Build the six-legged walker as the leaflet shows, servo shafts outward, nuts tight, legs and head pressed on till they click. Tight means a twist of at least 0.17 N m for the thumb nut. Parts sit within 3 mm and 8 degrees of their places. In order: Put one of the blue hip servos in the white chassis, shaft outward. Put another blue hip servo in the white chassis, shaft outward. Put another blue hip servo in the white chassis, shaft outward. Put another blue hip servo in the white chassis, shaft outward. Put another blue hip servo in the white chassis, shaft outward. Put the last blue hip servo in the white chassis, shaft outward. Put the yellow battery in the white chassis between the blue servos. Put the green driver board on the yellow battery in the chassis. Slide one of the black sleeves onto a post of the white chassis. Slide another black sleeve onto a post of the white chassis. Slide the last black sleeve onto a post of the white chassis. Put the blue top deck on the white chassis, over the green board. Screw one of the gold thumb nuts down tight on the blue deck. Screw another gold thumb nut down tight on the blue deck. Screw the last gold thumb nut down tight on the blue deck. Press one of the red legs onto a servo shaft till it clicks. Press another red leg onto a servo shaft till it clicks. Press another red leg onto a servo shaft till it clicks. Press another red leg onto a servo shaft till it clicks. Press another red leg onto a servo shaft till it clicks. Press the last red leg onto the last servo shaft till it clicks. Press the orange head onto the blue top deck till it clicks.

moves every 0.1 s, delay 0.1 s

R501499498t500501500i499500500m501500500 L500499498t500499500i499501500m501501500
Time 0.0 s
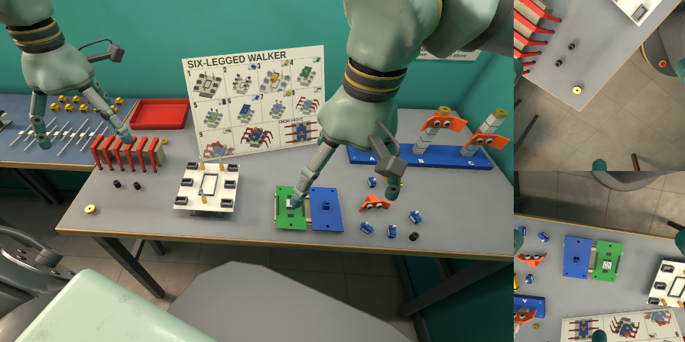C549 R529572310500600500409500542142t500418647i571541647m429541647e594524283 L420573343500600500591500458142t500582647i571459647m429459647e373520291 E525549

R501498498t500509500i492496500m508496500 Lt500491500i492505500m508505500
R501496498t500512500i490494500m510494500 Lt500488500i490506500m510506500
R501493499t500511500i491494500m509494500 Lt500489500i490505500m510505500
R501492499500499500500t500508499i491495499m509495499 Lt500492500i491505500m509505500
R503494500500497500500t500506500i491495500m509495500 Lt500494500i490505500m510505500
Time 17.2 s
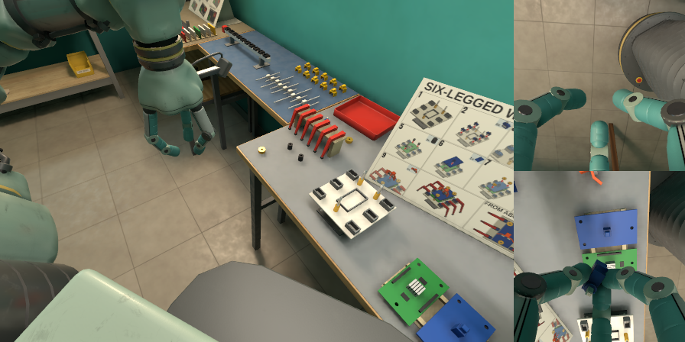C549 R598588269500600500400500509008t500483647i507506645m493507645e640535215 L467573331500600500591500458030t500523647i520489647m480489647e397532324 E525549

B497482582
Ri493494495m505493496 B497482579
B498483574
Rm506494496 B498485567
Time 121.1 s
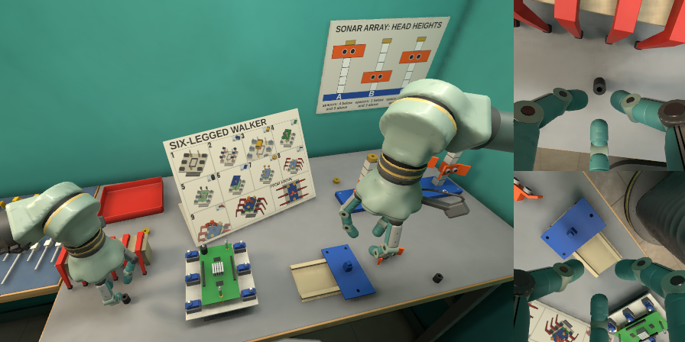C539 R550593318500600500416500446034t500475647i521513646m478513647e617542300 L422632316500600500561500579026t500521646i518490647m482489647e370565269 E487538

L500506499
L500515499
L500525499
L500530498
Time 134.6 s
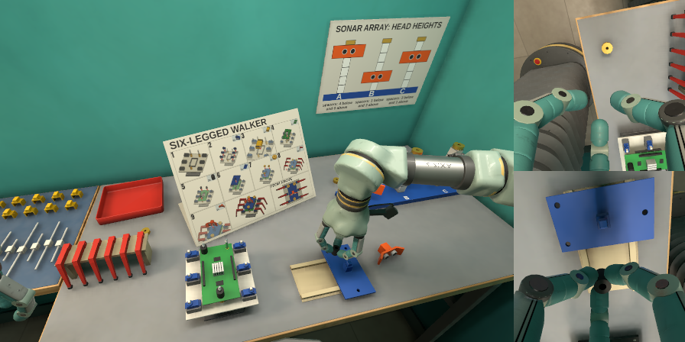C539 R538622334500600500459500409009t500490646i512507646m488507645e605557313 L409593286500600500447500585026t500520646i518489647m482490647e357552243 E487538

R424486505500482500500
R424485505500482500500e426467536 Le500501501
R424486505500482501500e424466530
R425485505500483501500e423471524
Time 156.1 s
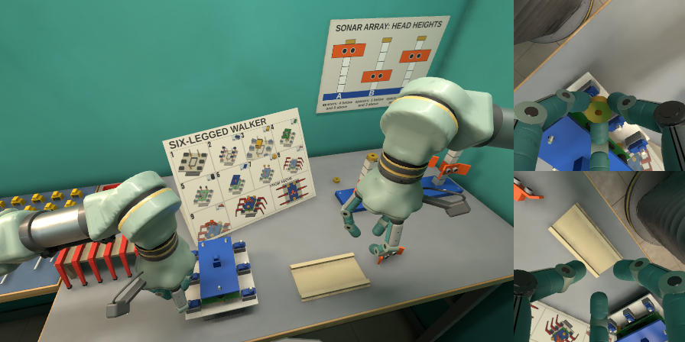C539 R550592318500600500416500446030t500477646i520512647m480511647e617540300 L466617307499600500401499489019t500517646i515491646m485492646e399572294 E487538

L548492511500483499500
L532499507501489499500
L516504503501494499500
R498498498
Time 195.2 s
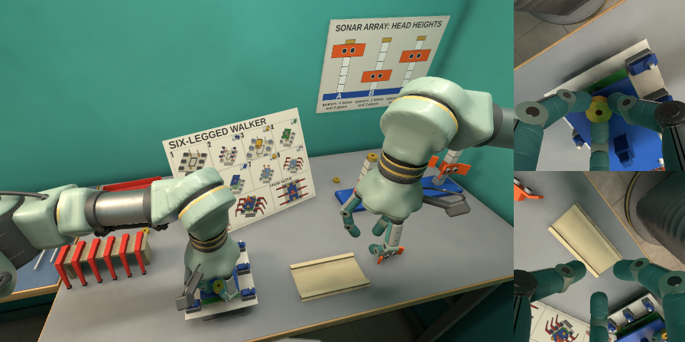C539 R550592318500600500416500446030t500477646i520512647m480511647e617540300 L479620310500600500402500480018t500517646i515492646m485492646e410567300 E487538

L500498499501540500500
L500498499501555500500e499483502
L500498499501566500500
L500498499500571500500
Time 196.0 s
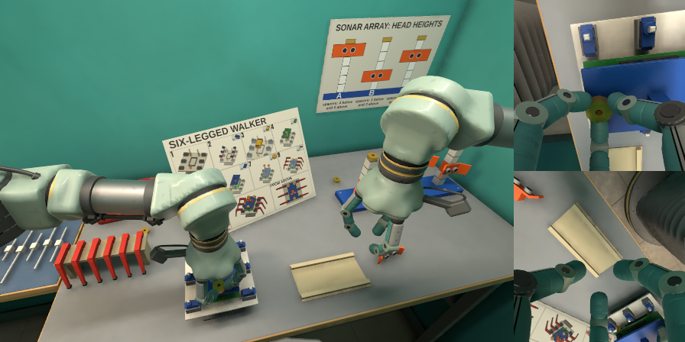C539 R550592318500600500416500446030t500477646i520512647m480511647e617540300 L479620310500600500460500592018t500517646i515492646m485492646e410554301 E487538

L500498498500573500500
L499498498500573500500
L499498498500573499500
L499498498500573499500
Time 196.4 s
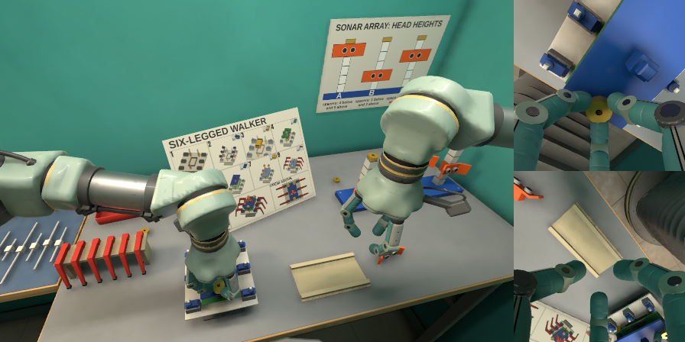C539 R550592318500600500416500446030t500477646i520512647m480511647e617540300 L479620310500600500540500592018t500517646i515492646m485492646e411546301 E487538

L499498498500573500500
L499498498500573500500
L499498498500573500500
L499498498500573500500
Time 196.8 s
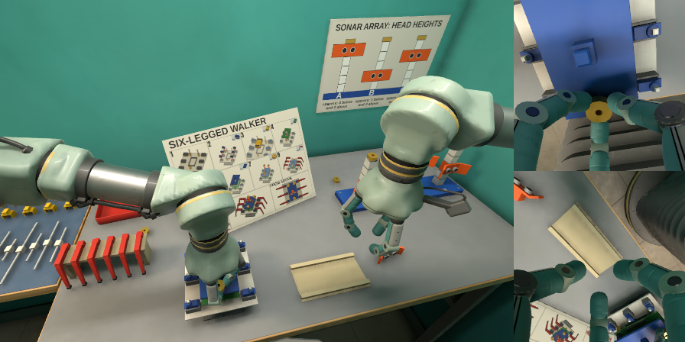C539 R550592318500600500416500446030t500477646i520512647m480511647e617540300 L479620310500600500595500532018t500517646i515492646m485492646e413540301 E487538

L499498498500573500500
L499498498500573500500
L499498499500573499500t500487494i484513490m520506490
L499498499500573499500t500490496i488513492m518502492
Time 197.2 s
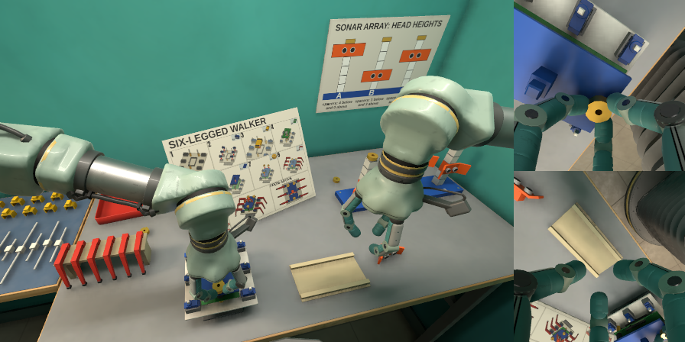C539 R550592318500600500416500446030t500477646i520512647m480511647e617540300 L479620310500600500588500453018t500516645i513488646m484496646e415535301 E487538

L499498499500573500500i489515492m518501492
L499498499500573500500m519500492
L499498499500573500500t500488494i487517490m521501490
L499498499500573500500t500486493i486519488m524501488
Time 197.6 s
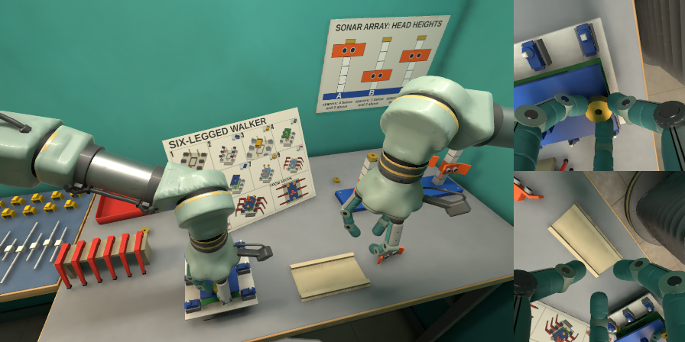C539 R550592318500600500416500446030t500477646i520512647m480511647e617540300 L479620310500600500525500403018t500516646i512487646m484497646e416530300 E487538

L499499499500491500500t500485492i485522487m526501487
Li486524486m526498487
Li487525487m527497487
hold
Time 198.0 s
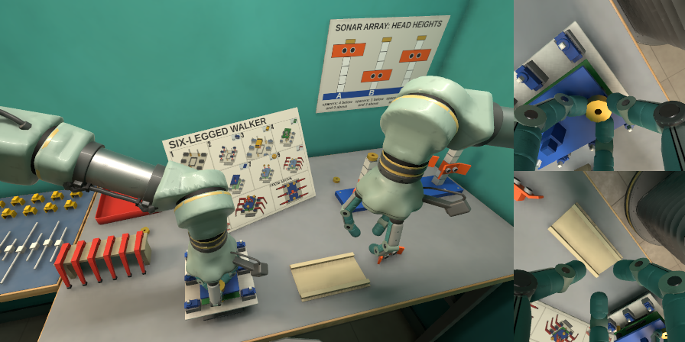C539 R550592318500600500416500446030t500477646i520512647m480511647e617540300 L479620310500600499528500404017t500516646i515490646m486495646e416530300 E487538

hold
L502499499500508500500
L502499499500518500500t500484492i480521485
L502498500500525500500
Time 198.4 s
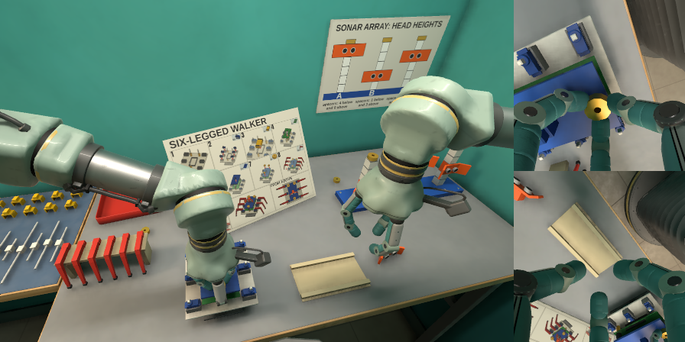C539 R550592318500600500416500446030t500477646i520512647m480511647e618540300 L479620310500600499527500404017t500516646i516490646m487494646e417530300 E487538

L501498500500527500500i481522485
L501498500500527500500m525499488
L501498499500527499500
L500499499500496500500i482524484m526497487
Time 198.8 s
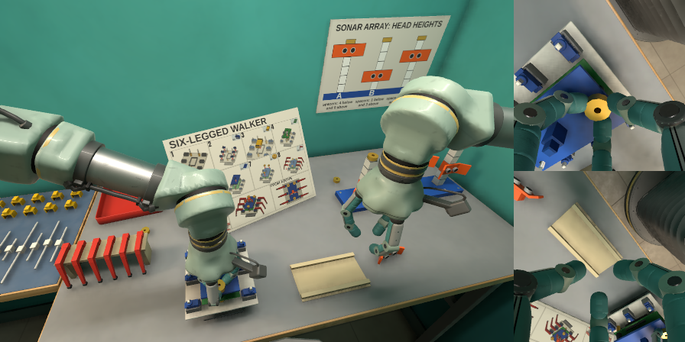C539 R550592318500600500416500446030t500477646i520512647m480511647e617540300 L479620310500600499499499400017t500516646i514488646m486496646e417529300 E487538

Li484526484
hold
hold
Lt500484491i480522484m523500488
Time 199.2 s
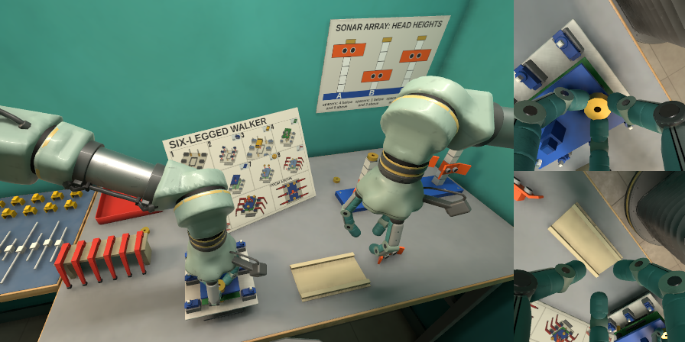C539 R550592318500600500416500446030t500477646i520512647m480511647e618540300 L478620310499600499510499401017t500516646i518491646m488493645e417529300 E487538

hold
L501499499500503500500
L501499499500504500500
L501499499500506500500
L501499499500506500500m522499489
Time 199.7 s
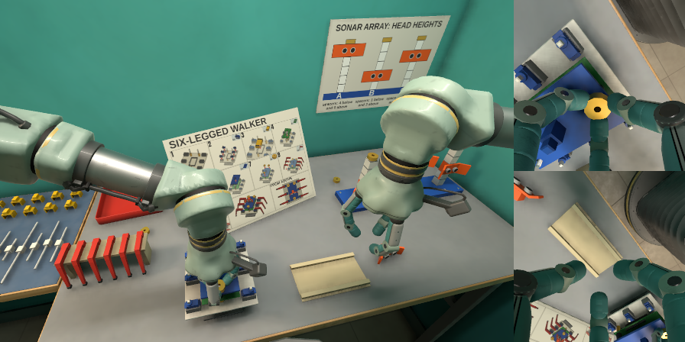C539 R550592318500600500416500446030t500477646i520512647m480511647e618540300 L478620310499600499508499400017t500516646i517491646m488493645e417529300 E487538

hold
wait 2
Lt500488495i484515490m516500493
L501498498t500497499i495505498m505500499
L501497499t500501500i501500500m499499500
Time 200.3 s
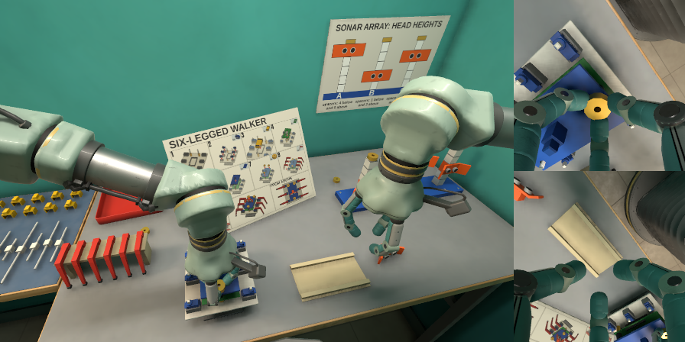C539 R550592318500600500416500446030t500477646i520512647m480511647e617540300 L478620310499600499505499400018t500517646i517490647m487494646e417529300 E487538

L500496499t500502500i502500500m499498500
L500492499t500503499i503499499m498497499
L498486499500499500500t500503499i503499499m498498499
L492477504501489500500i502499500m499498499
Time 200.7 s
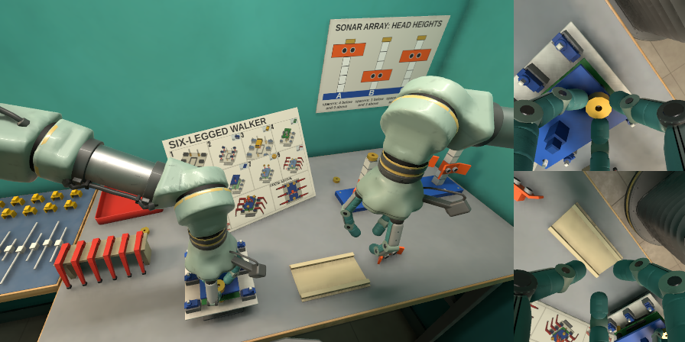C539 R550592318500600500416500446030t500477646i520512647m480511647e617540300 L478618310499600499505499400025t500520646i520489646m484491646e417528299 E487538

L484471511501477500500t500502500m497498500
L474473520501462500500t500501501m497498501
L467480526500451500500t500501501m497498501
L464489529500445500500t500501501
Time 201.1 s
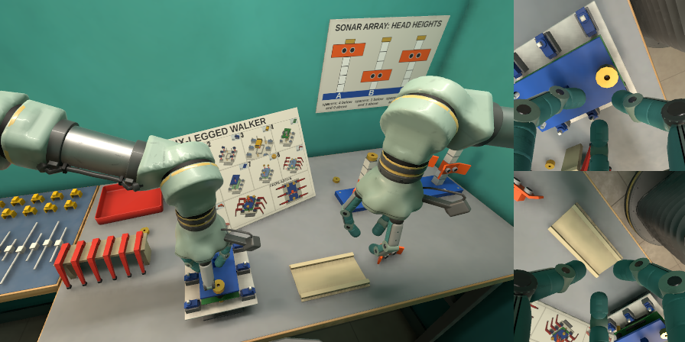C539 R550592318500600500416500446030t500477646i520512647m480511647e617540300 L472610316499600500538500408029t500522646i521489647m481489646e410524296 E487538

L463494531500442500500
L463498531500442500500t500501500
L462500531500442501500m499500500
L462500530501442501500
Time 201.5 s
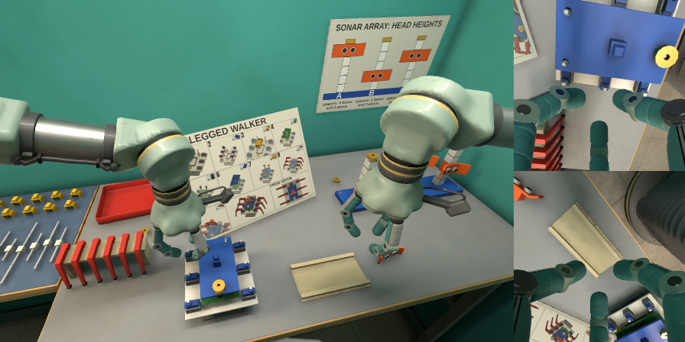C539 R550592318500600500416500446030t500477646i520512647m480511647e617540300 L460609326500600499587500451031t500523646i521489647m480488646e403526293 E487538

L462500530501442501500
L462500530501442501500
L463500530501442500500
L463500531501442500500
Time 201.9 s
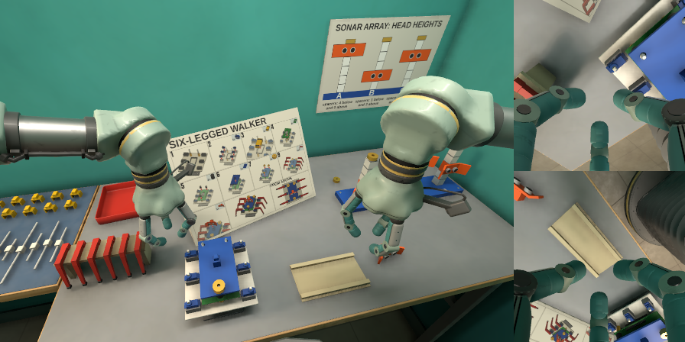C539 R550592318500600500416500446030t500477646i520512647m480511647e617540300 L448609337500600499599501515031t500523646i521489647m480489646e398529292 E487538

L463500531501442500500
L463500531501442501500
L462500530500442501500i499499500
L462501530500442501500
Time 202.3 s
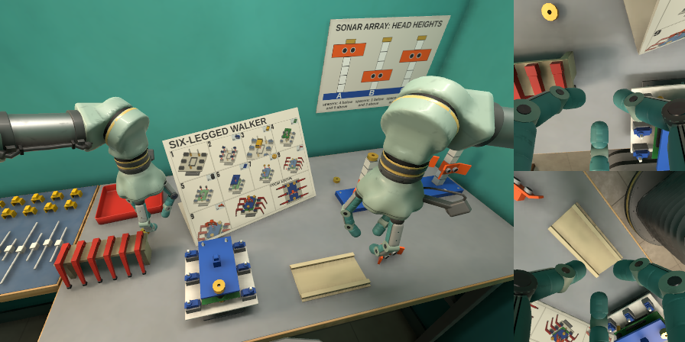C539 R550592318500600500416500446030t500477646i520512647m480511647e618540300 L436609347500600499569501573031t500523646i521489647m480489646e397532292 E487538

L462503530500442500500
L463510530501443500500
L464520529501444500500
L469537525501451501500
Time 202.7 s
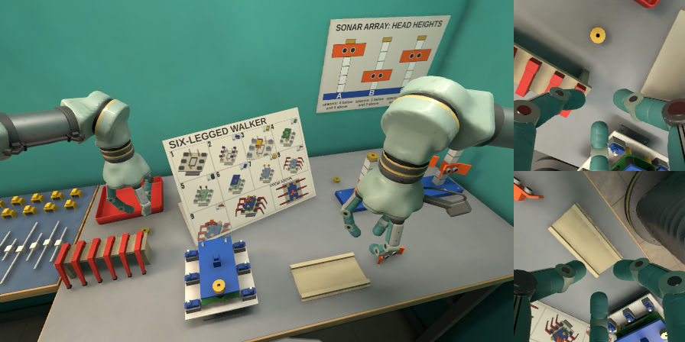C539 R550592318500600500416500446030t500477646i520512647m480511647e618540300 L424612358500600499510501599031t500523646i520488647m480489646e398538294 E487538

L475551520501461501500
L484553511501476501500
L492544505
L497527500
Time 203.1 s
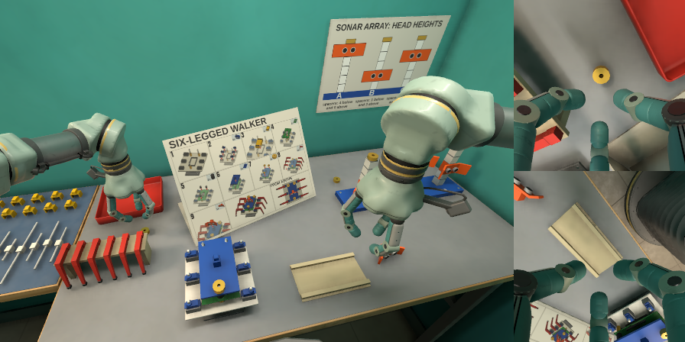C539 R550592318500600500416500446030t500477646i520512647m480511647e618540299 L418629363500600499475501597031t500523646i520488647m480489646e402551297 E487538

hold
hold
hold
hold
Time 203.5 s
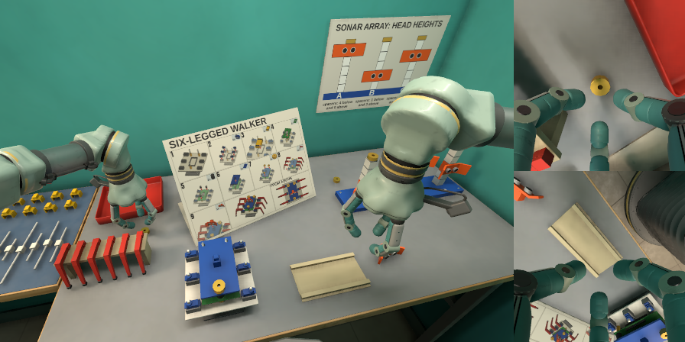C539 R550592318500600500416500446030t500477646i520512647m480511647e618540300 L417632364500600500475500597031t500523646i520488647m480489646e402553297 E487538

L500506499500493500500
L499514499500486500500
L500525499500480500500
L499529499500479499500
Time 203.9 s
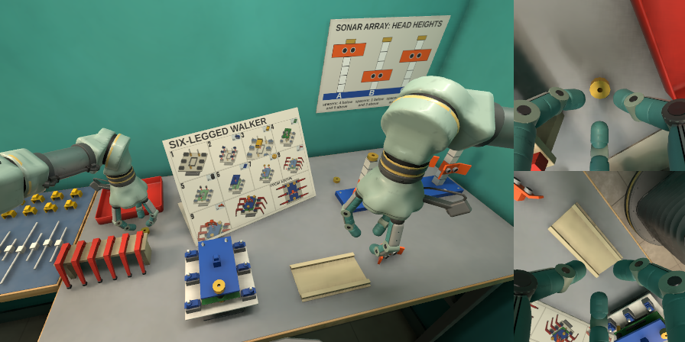C539 R550592318500600500416500446030t500477646i520512647m480511647e618540300 L417636364500600500463500593031t500523646i520488647m480489646e403556298 E487538

L500528499500484499500
L499521499
L500512498
hold
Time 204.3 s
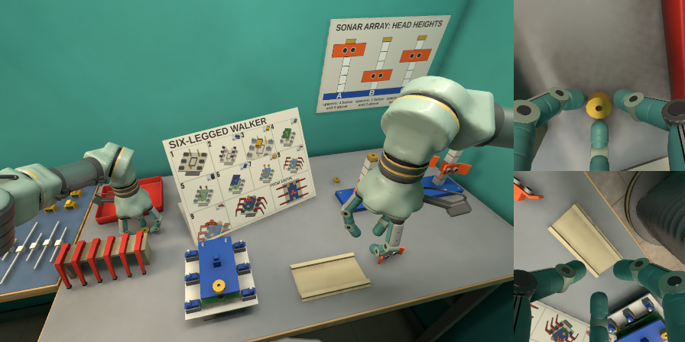C539 R550592318500600500416500446030t500477646i520512647m480511647e618540299 L417644364501600500451501587031t500523646i520488647m480489646e405562298 E487538

hold
hold
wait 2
Lt500496500i497502500m503502500
Li496503500m504502500
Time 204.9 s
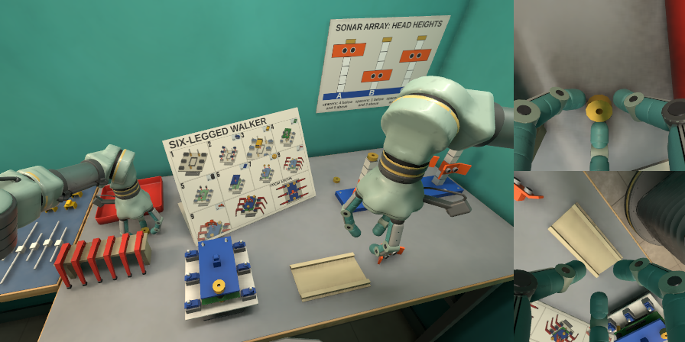C539 R550592318500600500416500446030t500477646i520512647m480511647e618540300 L417644364500600500451500587030t500523646i520488647m480489646e405562298 E487538

Lt500495500
Lt500495500i496503500m504502500
Lt500495500i495503500m504502500
Lt500501500i499501500m504502500
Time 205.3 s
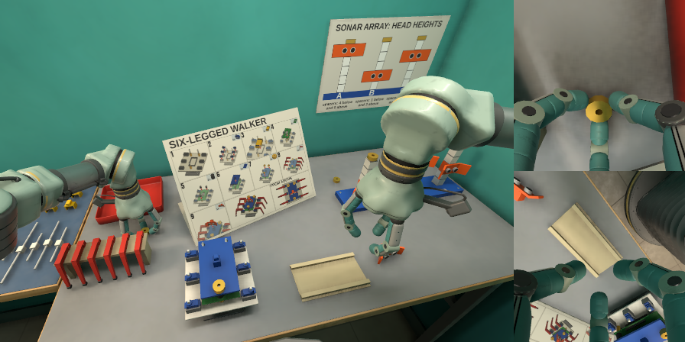C539 R550592318500600500416500446030t500477646i520512647m480511647e618540300 L417644364500600500451500587022t500518647i517490648m484491647e405562298 E487538

Lt500497498i495503497m503502498
Lt500493496i491505495m508505495
Lt500489495i486507493m511507493
hold
L499498498i488507494
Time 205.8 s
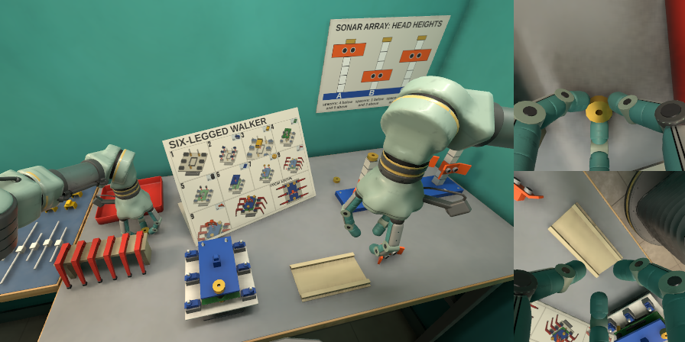C539 R550592318500600500416500446030t500477646i520512647m480511647e618540300 L417644364500600500451500587019t500517646i516491646m485492646e405562298 E487538

L499492498
L500483498m511506494
L501467498500498500500
L503454496500495500500
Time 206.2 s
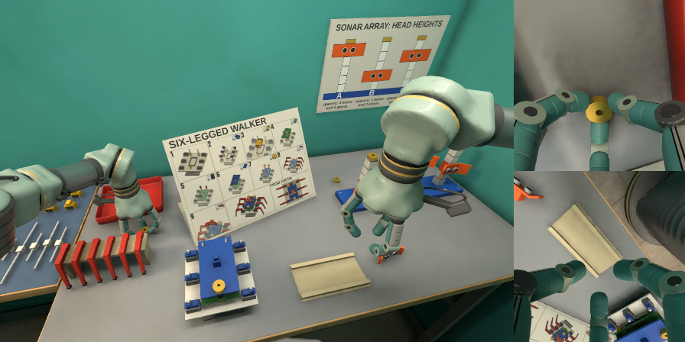C539 R550592318500600500416500446030t500477646i520512647m480511647e618540299 L418642364500600500451500587019t500517646i516491646m485492646e404559298 E487538

L512444491500486500500
L523443484500476500500
L535452478500465500500
L543464474500456500500e499470497
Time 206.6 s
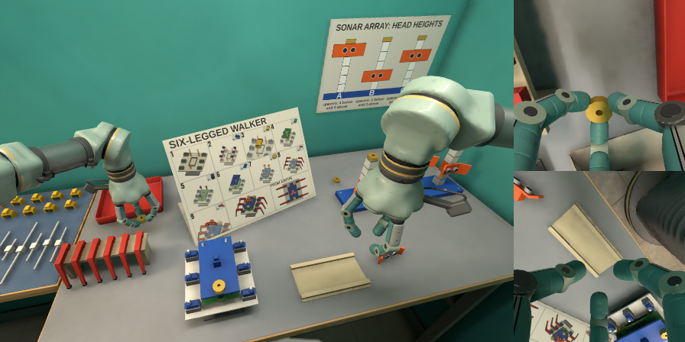C539 R550592318500600500416500446030t500477646i520512647m480511647e618540299 L422625361500600500437500577019t500517646i516491646m485492646e400546295 E487538

L548477472499451500500e503481499
L549484470499449500500e506485501
L551489469499447500500e508493503
L553489468500445500500e511494505
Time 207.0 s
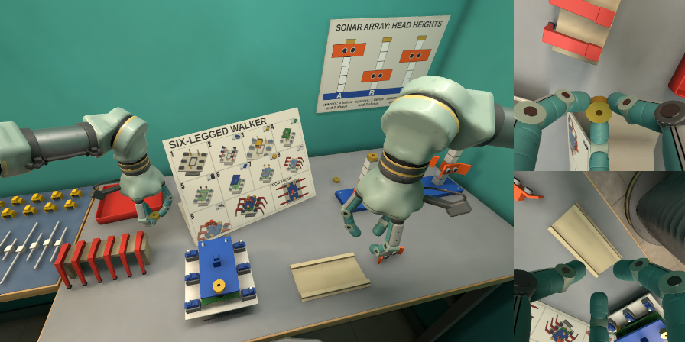C539 R550592318500600500416500446030t500477646i520512647m480511647e617540300 L437617352500600500406500534019t500517646i516491646m485492646e400540295 E487538

L555490468500443500500
L555491468500442499500
L551493469500446499500
L545497473500452499500
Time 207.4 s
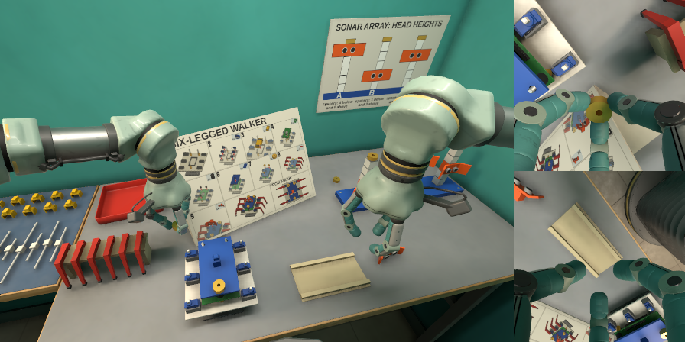C539 R550592318500600500416500446030t500477646i520512647m480511647e617540300 L455614343500600500404500471019t500517646i516491646m485492646e405539297 E487538

L532502480499465500500
L520505487500478500500
L509505493500489499500
hold
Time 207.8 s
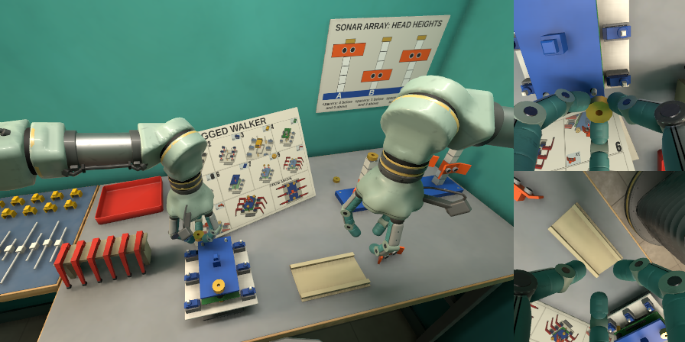C539 R550592318500600500416500446030t500477646i520512647m480511647e617540300 L466615336499600500422500437019t500517646i516491646m485492646e408541299 E487538

hold
hold
hold
L500502498m511507494
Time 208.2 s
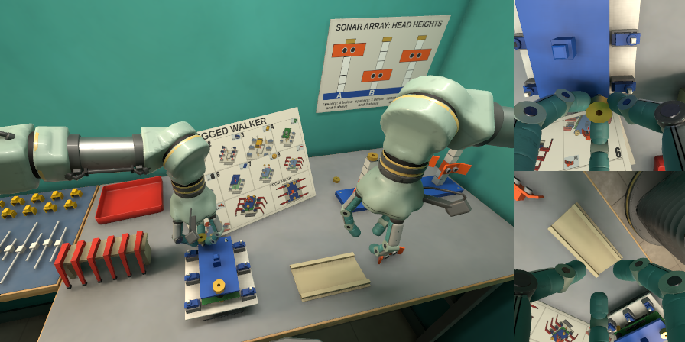C539 R550592318500600500416500446030t500477646i520512647m480511647e617540300 L467616336501600500424501436019t500517646i516491646m485492646e408541299 E487538

L499505498500500501500
L499508498
L499508499
hold
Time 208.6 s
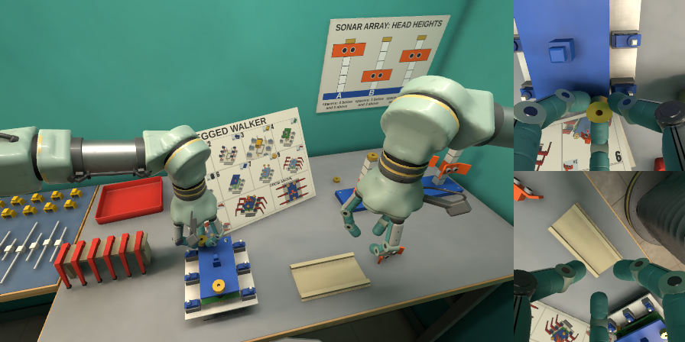C539 R550592318500600500416500446030t500477646i520512647m480511647e617540300 L467618336500600500424500436019t500517646i516491646m485492646e408543300 E487538

L499502499501500500500
hold
hold
hold
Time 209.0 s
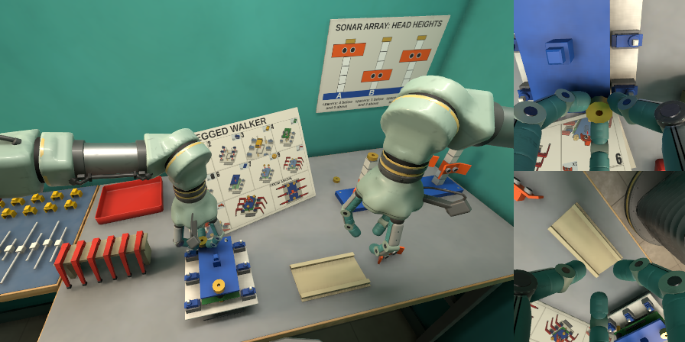C539 R550592318500600500416500446030t500477646i520512647m480511647e617540300 L467619336500600501424500436019t500517646i516491646m485492646e408543300 E487538

L499500499500513500500
L499500499500529500500
L500500499500549500500
L500500499500563500500
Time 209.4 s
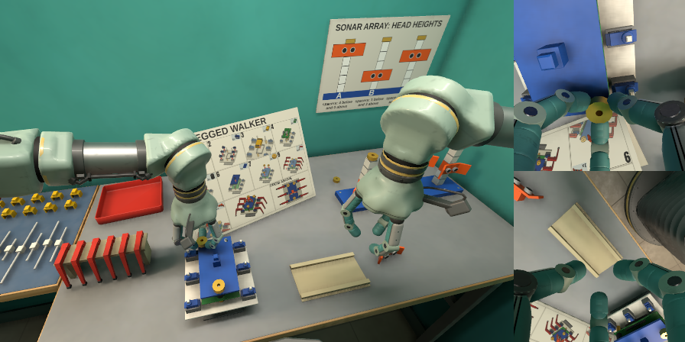C539 R550592318500600500416500446030t500477646i520512647m480511647e617540300 L467619336500600501410500457019t500517646i515491646m485492646e409542300 E487538

L500500499500573500500
L499500499500577500500
L499500499500578500500
L500500499500578500500
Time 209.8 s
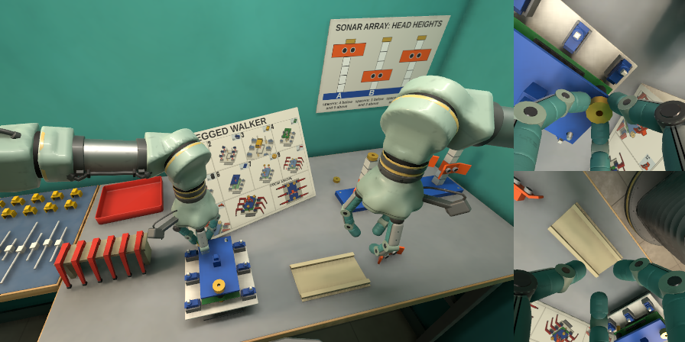C539 R550592318500600500416500446030t500477646i520512647m480511647e617540300 L467619336500600501407500537019t500517646i515491646m485492646e410539300 E487538

L500500499500578499500
L500500499500578499500
L500500499500578499500
L500500498500578500500
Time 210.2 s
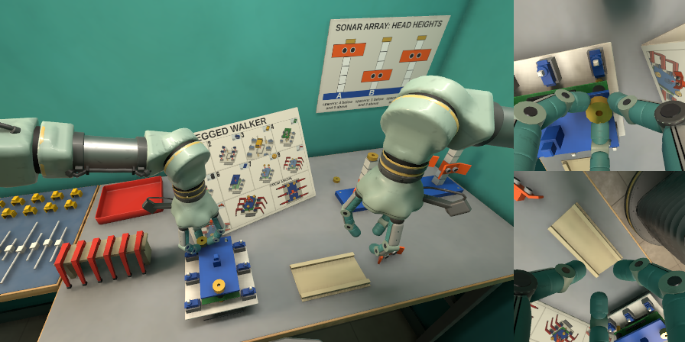C539 R550592318500600500416500446030t500477646i520512647m480511647e617540300 L467619336501600500468501595019t500517646i515491646m485492646e410537300 E487538

L500500498500579500500i490508495
L500500498501579500500
L500500498500579500500
L500500498500578499500
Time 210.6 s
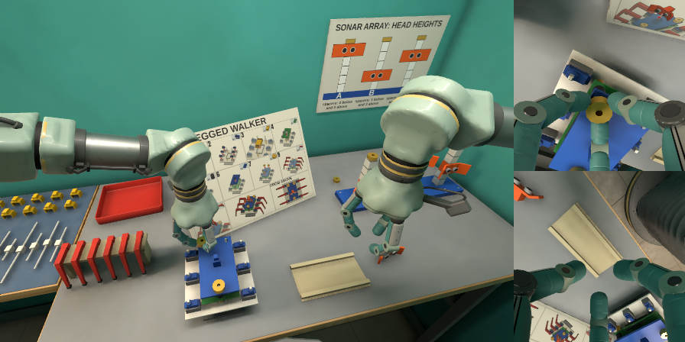C539 R550592318500600500416500446030t500477646i520512647m480511647e617540300 L467619336500600499553500585019t500517646i516491646m485492646e412535299 E487538

L500500498500578500500
L500500498500578499500
L500500498500578500500
L499500498500578500500
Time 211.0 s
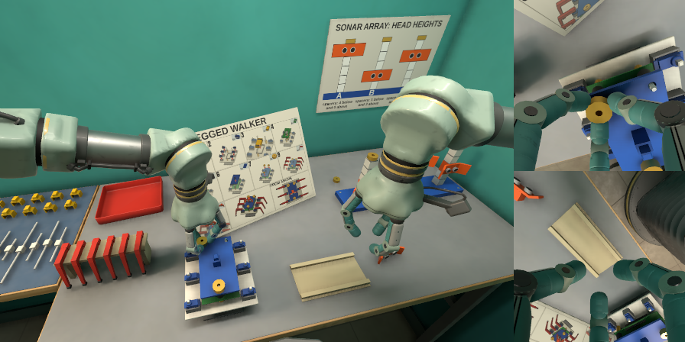C539 R550592318500600500416500446030t500477646i520512647m480511647e617540300 L467619336500600499599500514019t500517646i516491646m485492646e413533300 E487538

L499500498500579500500
L499500498500579500500
L499500498500579500500
L499500498500578500500
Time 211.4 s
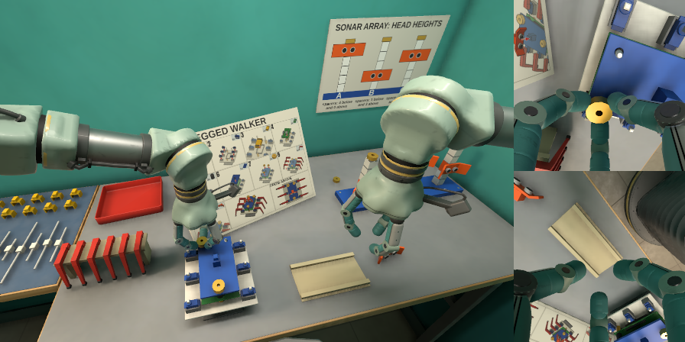C539 R550592318500600500416500446030t500477646i520512647m480511647e617540300 L467619336499600500574501433019t500517646i516492646m485492646e414531300 E487538

L499500498500578500500
L499500498500578500500
L499500499500578500500
L499500499499574500500
